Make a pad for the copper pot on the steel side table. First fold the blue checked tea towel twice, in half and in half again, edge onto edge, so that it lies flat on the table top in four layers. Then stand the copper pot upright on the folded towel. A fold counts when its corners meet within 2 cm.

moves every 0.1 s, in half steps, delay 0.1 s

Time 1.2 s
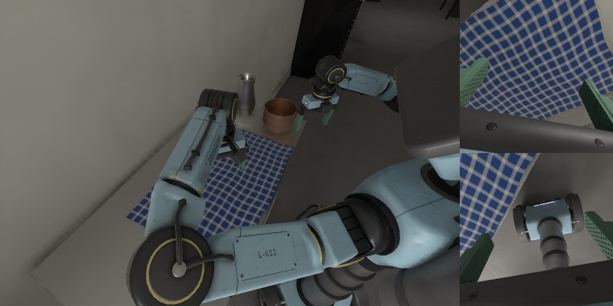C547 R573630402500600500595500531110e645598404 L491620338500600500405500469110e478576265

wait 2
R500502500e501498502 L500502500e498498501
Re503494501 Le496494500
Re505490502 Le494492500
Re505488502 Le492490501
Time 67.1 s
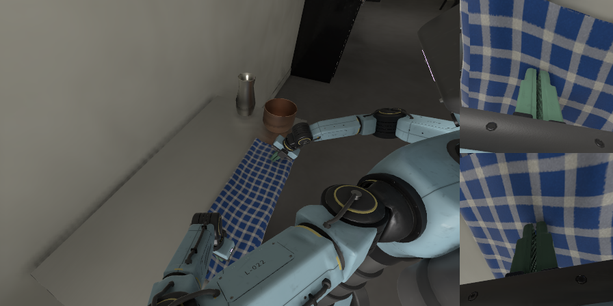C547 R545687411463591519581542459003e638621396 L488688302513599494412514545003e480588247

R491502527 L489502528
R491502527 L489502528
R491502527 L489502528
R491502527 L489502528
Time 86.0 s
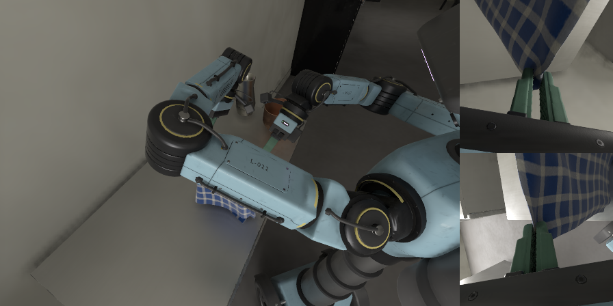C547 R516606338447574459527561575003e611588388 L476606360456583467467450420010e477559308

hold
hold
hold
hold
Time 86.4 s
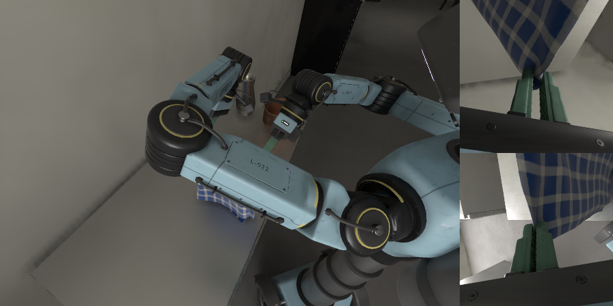C547 R516606338447574459527561575003e611588388 L476606360456583467467450420010e477559308

hold
hold
hold
hold
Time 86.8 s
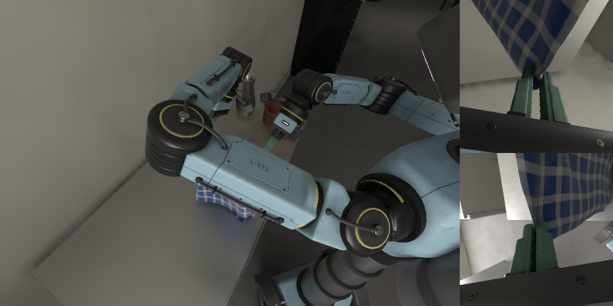C547 R516607338447574459527560575003e612588388 L476606360456583467467450420010e477559308

hold
hold
hold
hold
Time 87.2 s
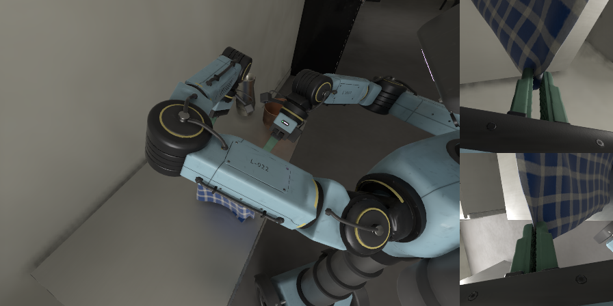C547 R516607338447574459527560575003e612588388 L476606360456583467467450420010e477559308

hold
hold
R522500541501500497500 L525500544502502499500
R545506588505502496500 L550508590506502500500
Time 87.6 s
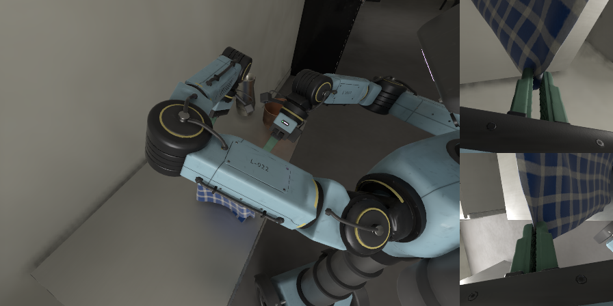C547 R518607341447575460527560575003e613588390 L477606363456584467466451420010e478558311

R569538628511502494500 L570542628509502497500e550492612
R579578646516502490500 L578584642514502493500
R576616643521504488500 L579622644521504492500
R572642638525504487500 L578648642525504493500e566568614
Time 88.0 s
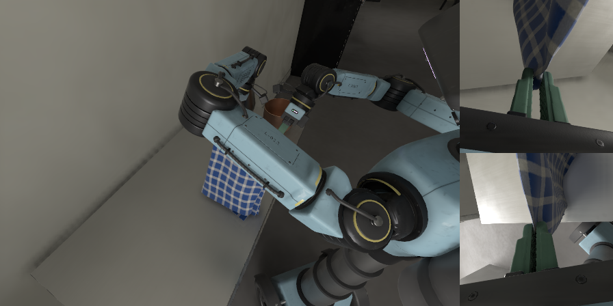C547 R533622370451582470532549581003e631594400 L493623392459588476463460416010e490561337

R573660635523504487500 L575662641526506497500
R577668634521504488500 L570666638528506500500
R571656623519504489500 L560654629530506500500e587602581
R558634606517504489500e537542497 L550634614528508500500
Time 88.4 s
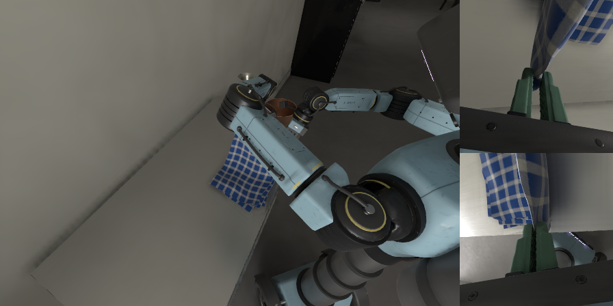C547 R549657399458589484538533586003e647608403 L508657422460591493460476411010e508582358

R540604579514502493500 L536602587524506502500
R525576557511502496500 L523576562518504504500
R515554535508502497500 L511556536511504502500
R506530523506502498500 L504532522509502501500
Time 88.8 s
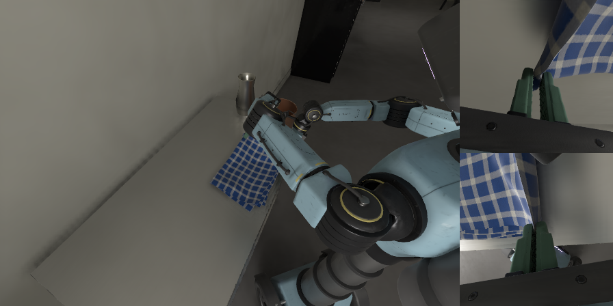C547 R556675412462592492540525588003e649614401 L515675436458591506457486411010e523597365

R502514510 L500514511
hold
R500498500
hold
hold
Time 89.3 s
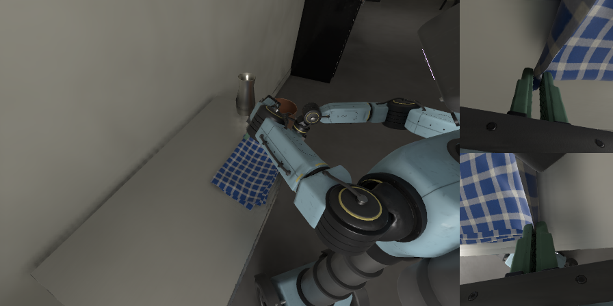C547 R556677414462592493541523588003e649614401 L515677437458591508457488410010e524599365

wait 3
R500498500501500497500
hold
hold
R500502500
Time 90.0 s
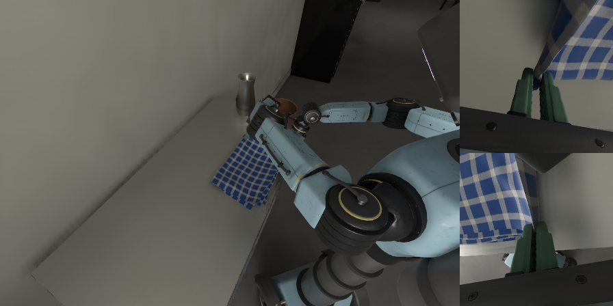C547 R556677414463593494541523588003e649614401 L515677437458591508457488410010e524599365

R503508509501502502500 L503506509503502501500
R510522526501504504500 L512518527508502505500
R517530541501506504500 L521528539512502508500
R518534544504506505500 L525530544512502510500
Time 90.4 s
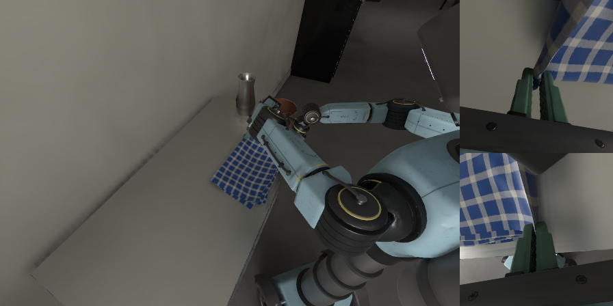C547 R557680417461592495542523588003e650616401 L516680441456589512457491410010e531604366

R518532542504506505500 L521524539512502508500
R513522529503506503500 L512514521508502505500
R507514514 Le529516498
R501510504
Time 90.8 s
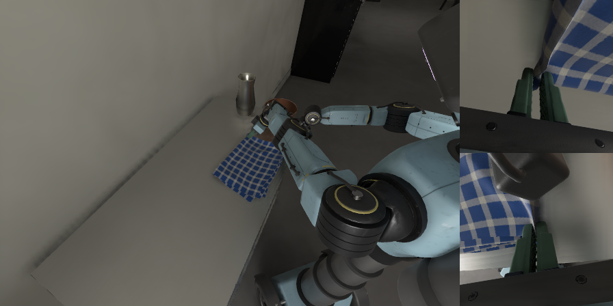C547 R560684425458591498545523586004e651618400 L520683447452586518456494410010e546612366

hold
hold
hold
hold
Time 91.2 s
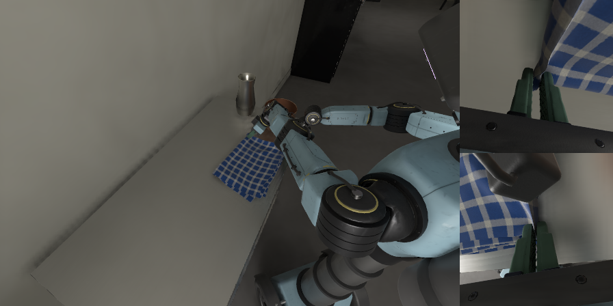C547 R560684425458591498545523586004e651618400 L520684447452586518456495410010e546613366

R500500500500500500500 Le512506498
hold
hold
hold
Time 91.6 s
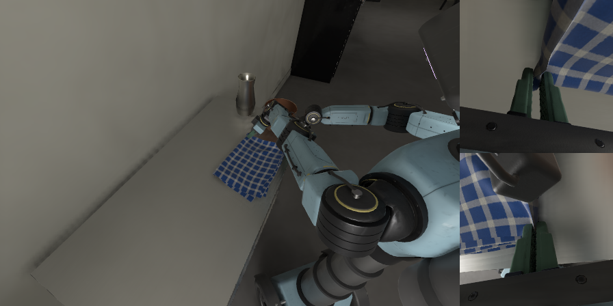C547 R560684425457590498545523586004e652618400 L520684447452586518456495410010e548613366

R500506500
R502506499499500498537 L500500500500500500530
R502506499
hold
L500500500
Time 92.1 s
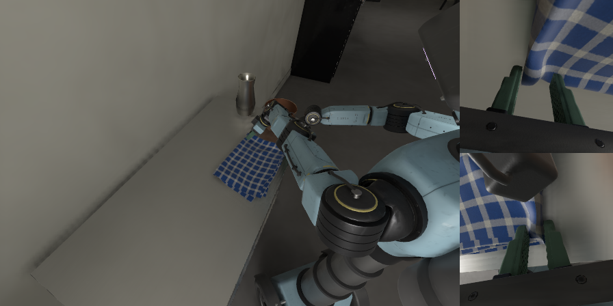C547 R560685425458591498545523586034e651618400 L520684447452586518456494410040e548613366

hold
hold
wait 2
R504498499 Le482492502
R506496500 L499500498
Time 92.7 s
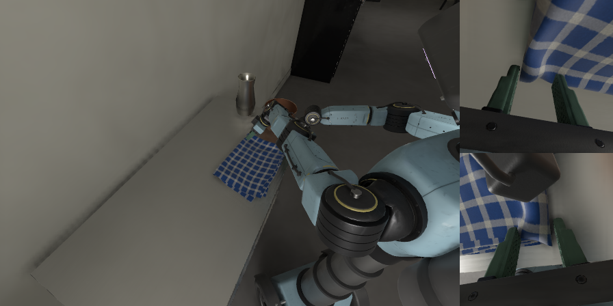C547 R560685425458591498545523586041e652618400 L520684447452586518456494410040e546613366

R506490500499502498500 L497492497499500498500
R506482498 L499486496
R506478498499504498500 L498480494
R508476497497508499500 L499478492499502498500
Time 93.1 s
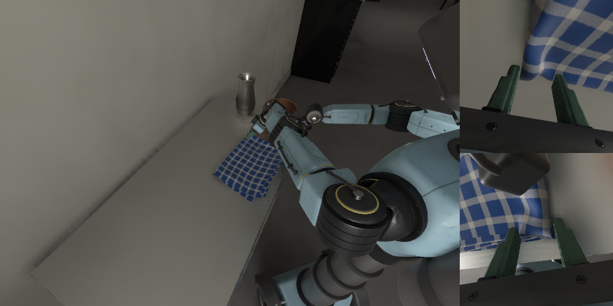C547 R562682425459591498547523585041e653616401 L520682446453586518456495410040e537607367

R510476498495512498500 L498478490497506497500
R511478496493516498500 L499478485494508496500
R514480493493520498500 L500478483493512494500
R518480491493526498500 L502476482492514495504
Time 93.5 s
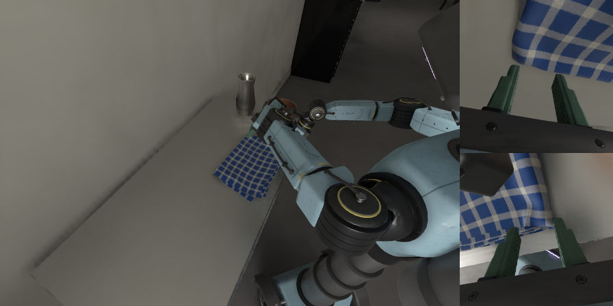C547 R564677424460592499556525579041e657614402 L519677444456588518452493413040e527599366

R518480491493528498500 L504478482490516495500
R518482491491530499500 L504480482490520495511e468466493
R519484493490532497500 L501482480489522493500
R521484492490534497500 L500484477487522494510
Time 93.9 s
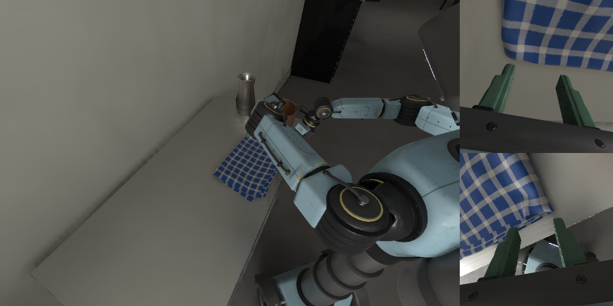C547 R568673422461592502572529564041e662613403 L520672440461590518440490421053e519593364

R519482493490534497500 L502486478489522493500
R518488491490534497500 L503490480490522495509
R517492494491534499500 L502492482490520497500
R515496494491532499500 L502496482490520497509
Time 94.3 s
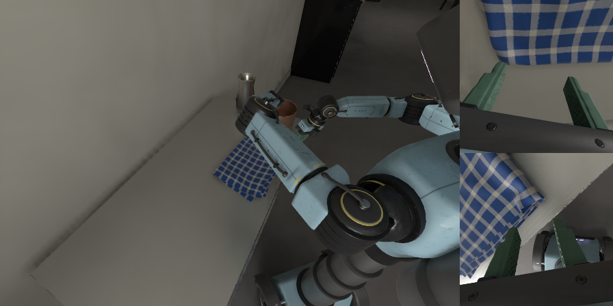C547 R572670420464593505586531541041e665611404 L520670435468593516427486433072e513589362

R511496496490532497500 L502500482492520496500
R509494497490532497500 L502502482492520496510
R510494498491532499500 L501502480492520496500
R511496500492532501500 L499502481492520495509
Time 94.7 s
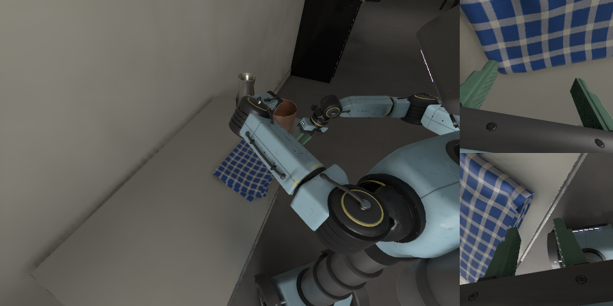C547 R575668420467594507593532517041e667611404 L521669431472595515417484446091e509588359

R510496498491532499500 L499502481492522495500
R510496498489534500500 L499504479492522496509
R508496499490534502500 L499504479492524496500
R510498498492534501500 L499504479492524496500e486492490
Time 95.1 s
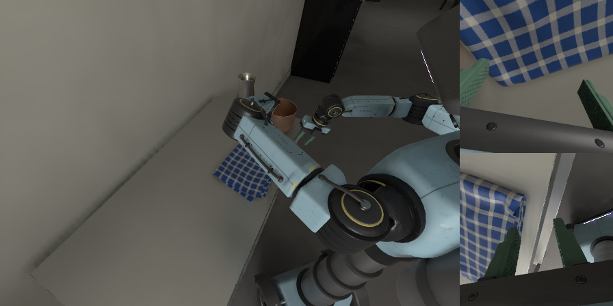C547 R577667420469595509594532490041e668612403 L521670427478597514409484461109e504588356

R510496498492534501500e504500499 L501506480492524496500
R509496501490536502500 L501506478492524496500e483500489
R507494502490536502500 L501506478492524496500
R509502497489536500500 L499512475490524497500
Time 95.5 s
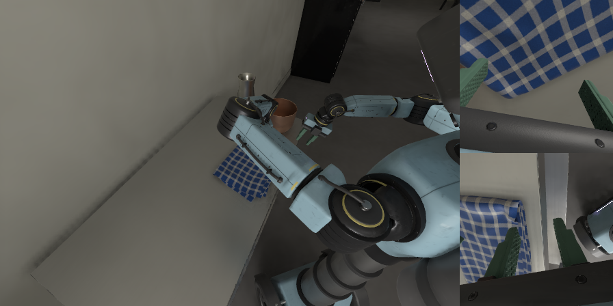C547 R579667420470595510588531464041e669612403 L521671422483598512403485480109e501587354

R506494500492536501500 L501504480492524496500
R506496500492536501500 L501504480492522496500
R504498499491536503500 L501506478493522494500
R506498498491536503500 L501506478494522496500
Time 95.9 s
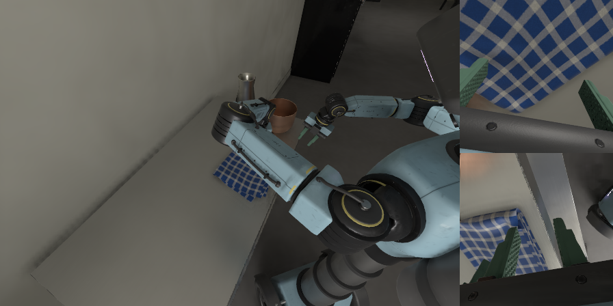C547 R580666419473595512574529439041e670613403 L521672418487599509401487498109e498588351

R508498499490536502500 L499506481494522496500
R508498499490534502500 L502506482492522496500
R506500498492534501500 L500506483492520496500
R504500499492536501500 L500506483495518498500e493498494
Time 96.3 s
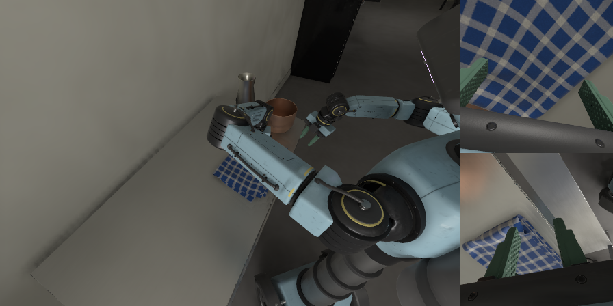C547 R582665419474596512554525420041e670614402 L521674413491599506402491515109e495589349

R504500499491534503500 L498506484497518497500
R504500500491534503500 L499506485497518497500
R506502500492534503500 L500508487495516498500
R503500501492534503500 L500508487495514498500
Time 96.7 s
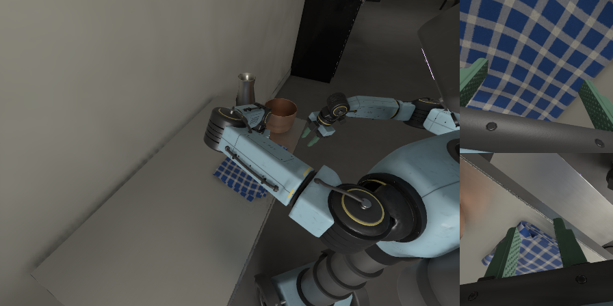C547 R583666419475596512531519407041e670616402 L521675410494600504404493529109e494589348

R504500500491532503500 L500508487497512497500
R504500499492530501500 L500506487499510496500
R504500499492530501500 L498508490499508498500
R503500501492530503500 L497510492497508499500
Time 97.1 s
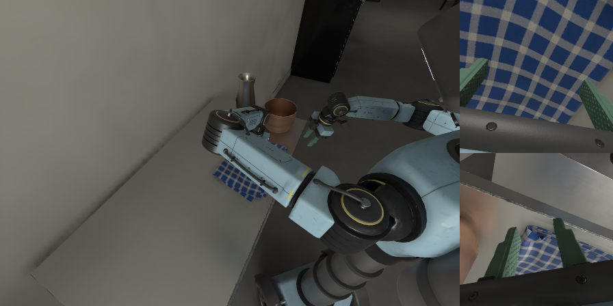C547 R584666419477597512507514401041e670617401 L521677408497600502407496537109e492590346

R504500500493530505500 L497512492497506499500
R504500500492530503500 L499512492499506498500
R504500500492528503500 L499514492499506498500
R502500499493528505500 L500516494499506498500
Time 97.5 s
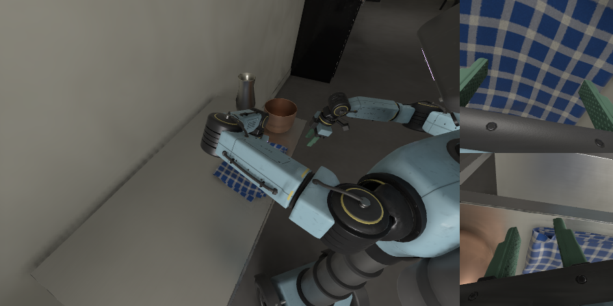C547 R585665419477597511484508402041e671619401 L521679406498600501409498542109e491591345

R502500499495528504500 L499516496499504498500
R502500499494526502500 L499514496499504498500
R502498499494524502500 L499512496
R503498501495522504500 L499512498499502498500
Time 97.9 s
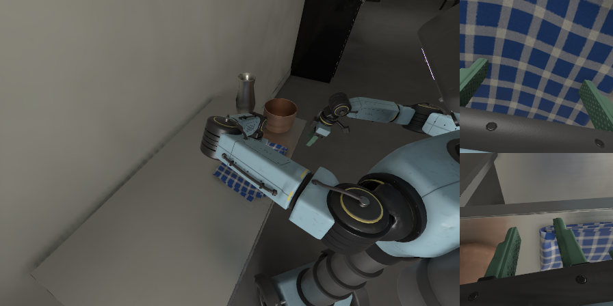C547 R585665419477597512464503407041e671620400 L520683405499600500411499545109e491593345

R503500501497516503500 L499510498
R500502500498510501500 L502506499
hold
L500502500
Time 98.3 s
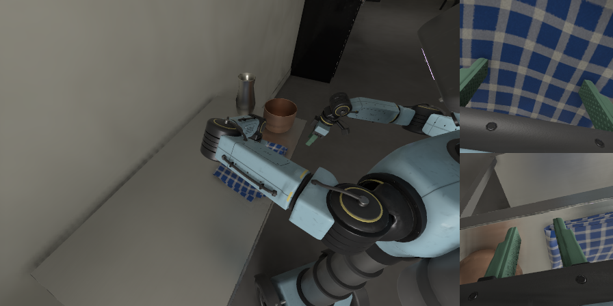C547 R585665419477596512455500411041e671621400 L520684405500600500411500546109e491594345

hold
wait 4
L500502500
L500504500
L500506500
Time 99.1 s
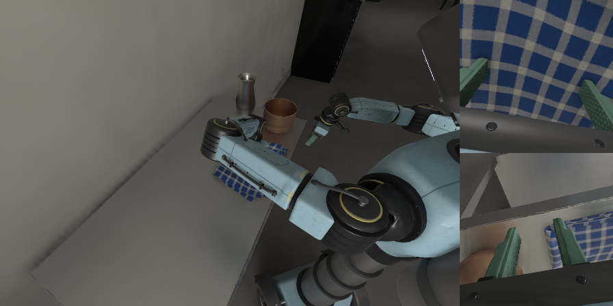C547 R585665419477596512455500411041e671621400 L520685405500600500411500546109e491595345

L500506500
L500504500
L500504500
L500504500
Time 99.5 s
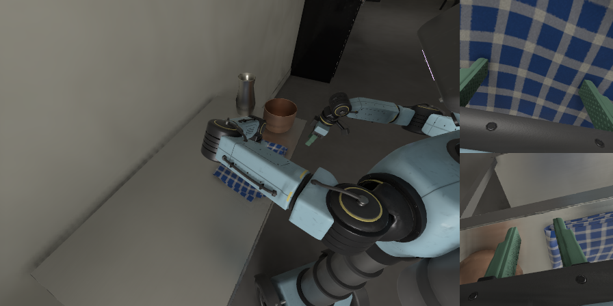C547 R585665419477596512455500411041e671621400 L520686404500600500411500546109e492595345

L500506500
L500506500
L500504500
L500504500
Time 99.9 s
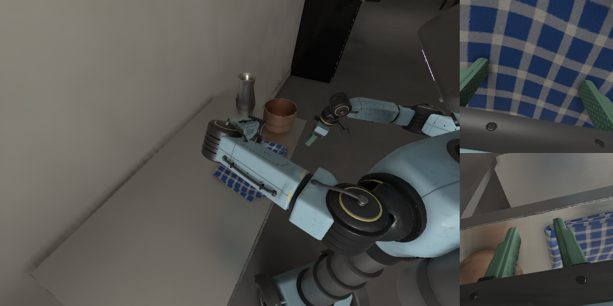C547 R585665419477596512455500411041e671621400 L520687404500600500411500546109e492596345

L500506500
L500506500
L500504500
L500506500
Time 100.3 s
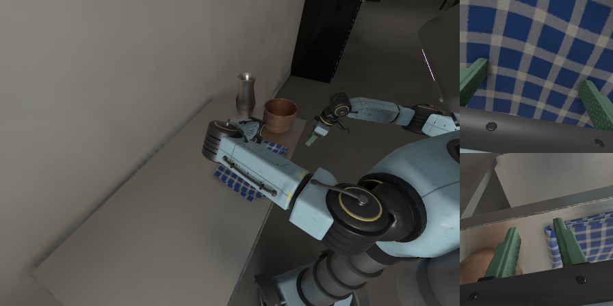C547 R585665419477596512455500411041e671621400 L520688405500600500411500546109e492596346

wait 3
L496504500500498500500
L494504500500494500500
L488504502500486500500
L484504504498482501500
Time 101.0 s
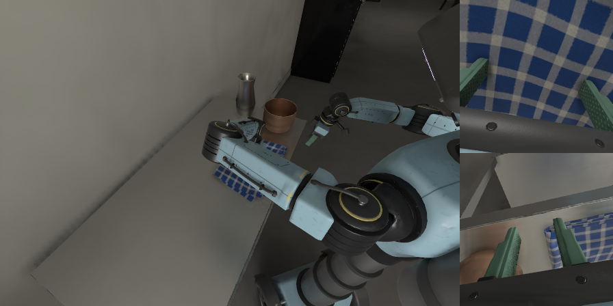C547 R585665419477596512455500411041e671621400 L519688405500600500409500541109e492597345

L482506504498478501500
L482504504500474500500
L482504502500474500500
L480506503500474500500
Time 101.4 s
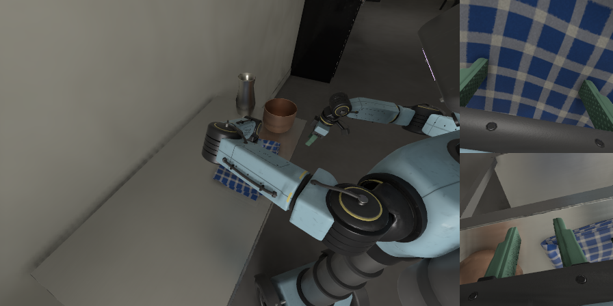C547 R585665419477596512455500411041e671621400 L516688406500600500403500525109e491597345

L480504503500472500500
L482504502500472500500
L484504502500472500500
L484504502500474500500
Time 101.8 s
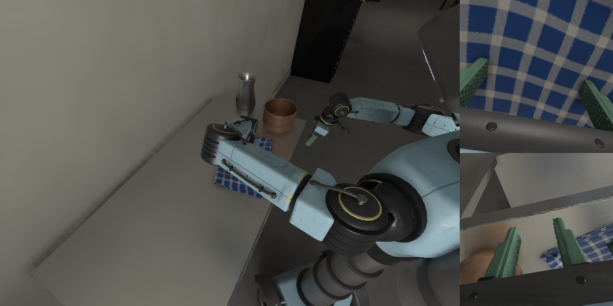C547 R585665419477596512455500411041e671621400 L512688407500600500400500505109e491598344

L483506500500474500500
L485506499498472501500
L485504499498472501500
L487506499500474500500
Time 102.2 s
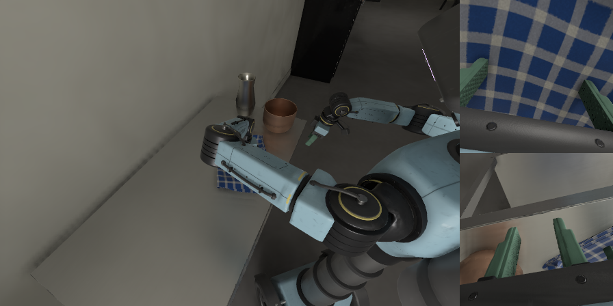C547 R585665419477596512455500411041e671621400 L509688407500600500401500486109e490598344

L486506497500474500500
L488504496500472500500
L490504495499472498500
L490506495499474498500
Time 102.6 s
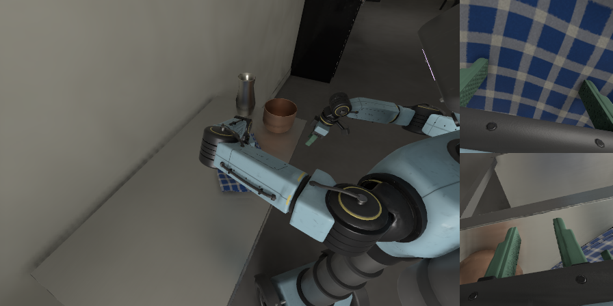C547 R585665419477596512455500411041e671621400 L507688407500600500406500467109e489599342

L489506493498474501500
L491504493498472501500
L491504493500472500500
L492506495500472500500
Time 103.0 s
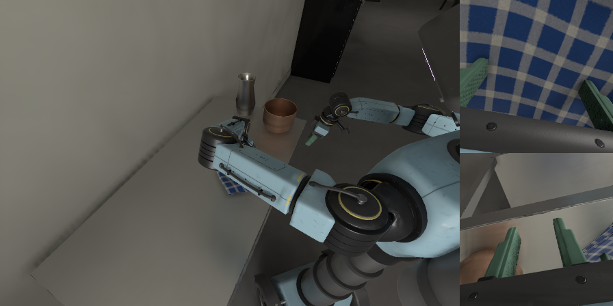C547 R585665419477596512455500411041e671621400 L505688406500600500414500449109e488599341

L492504495500474500500
L493504492499474498500
L493506492499472498500
L493506492500472500500
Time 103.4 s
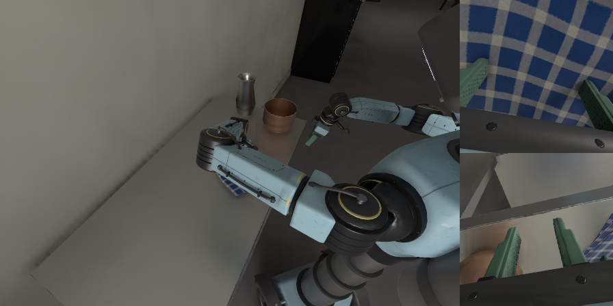C547 R585665419477596512455500411041e671621400 L504688405500600500425500434109e487599340

L495504491500474500500
L495504491500474500500
L495504491500472500500
L497504491499472498500
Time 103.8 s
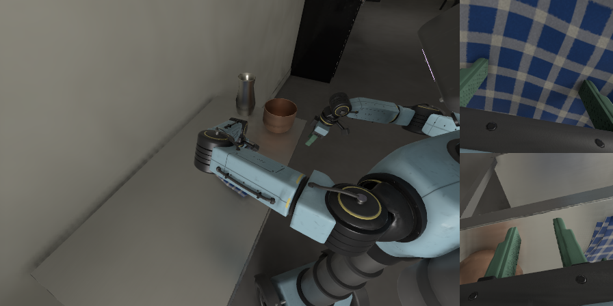C547 R585665419477596512455500411041e671621400 L503688403500600500440500420109e486599339

L497506491499476498500
L497504491500480500500
L499504492500484500500
L498506494500488500500
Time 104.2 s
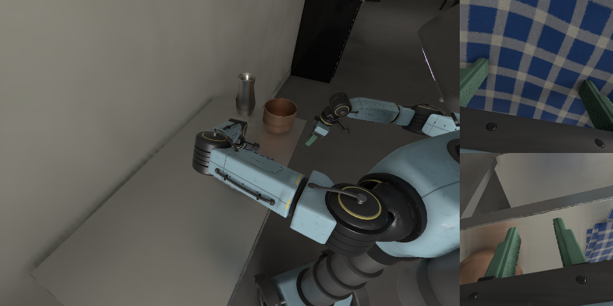C547 R585665419477596512455500411041e671621400 L503688402500600500452500412109e485599337

hold
hold
L502498499
L504492499
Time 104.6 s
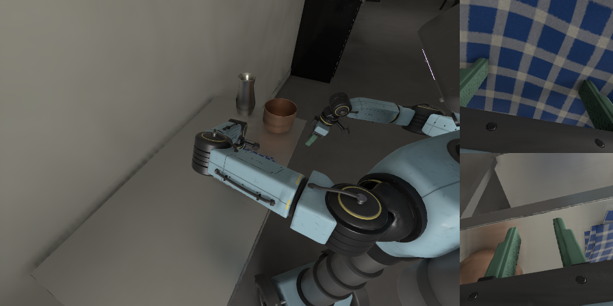C547 R585665419477596512455500411041e671621400 L503688402500600500454500411109e485599337

L506482498499500498500
L510470498500502500489
L516468496500504500500
L524474495500504500478
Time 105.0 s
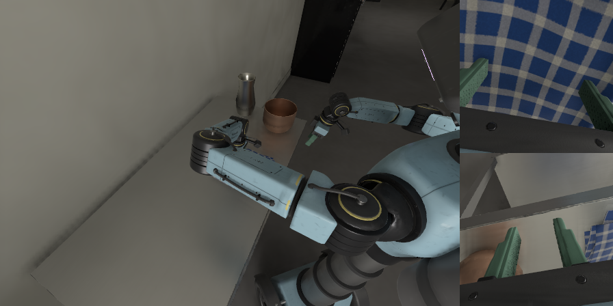C547 R585665419477596512455500411041e671621400 L505682401500600500453500412098e484596336

L534480494500504500500
L545484494500506500489
L556484494500506500500
L563486496500508500488e513488519
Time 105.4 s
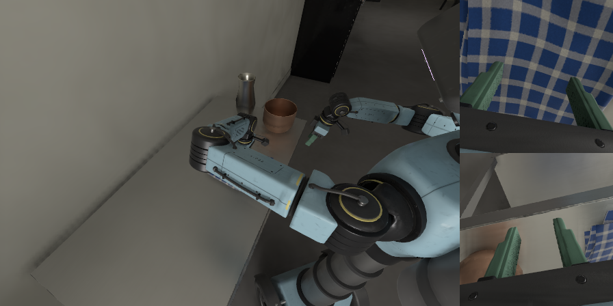C547 R585665419477596512455500411041e671621400 L514678400500600500449500414076e485594338

L563490496497508499500
L562494494497508499489
L555496493500506500500
L548498493500506500489
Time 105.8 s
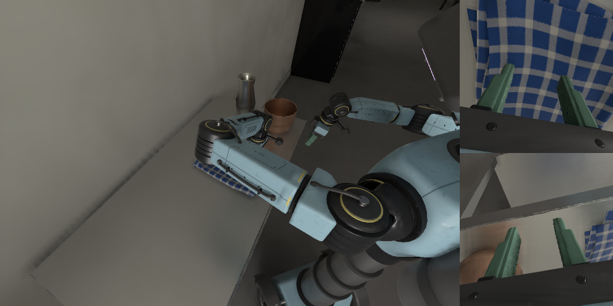C547 R585665419477596512455500411041e671620400 L527677399500600500445500417053e488593342

L546500492500506500500
L546504492500506500488
L546506492500506500500e517498517
L544508492500506500500
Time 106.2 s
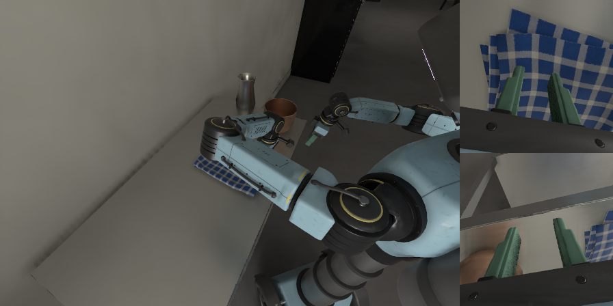C547 R585665419477596512455500411041e671620399 L537677397500600500441500419030e492593346

L540510492500506500500
L538512492499506498500
L537512495499506498500
L530512495500504500500
